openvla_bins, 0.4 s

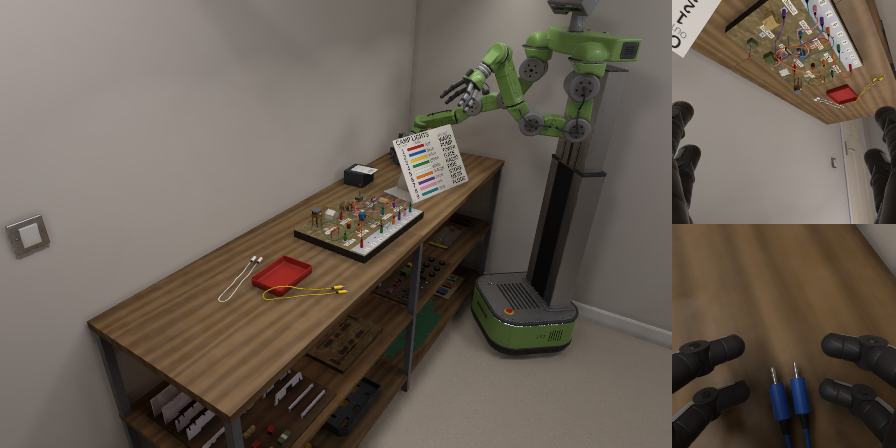R 330 -343 2580, -56 83 2, -56 -39 73, 50, tips 18 -33 135, 18 33 134, -18 33 134, -18 -33 133. L 475 -489 1888, -68 72 16, 27 45 -85, 126, tips 18 74 147, 18 -74 147, -18 -74 146, -18 74 147. Base. Camera 921, 0 -89 -47

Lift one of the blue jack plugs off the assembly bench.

128 136 130 128 128 128 62 128 130 128 128 123 128 128 122 128 128 134 128 128 128 128 128 128 128 255 128 128 128 128 128 128 128 128 128 128 128 128 128 128 128
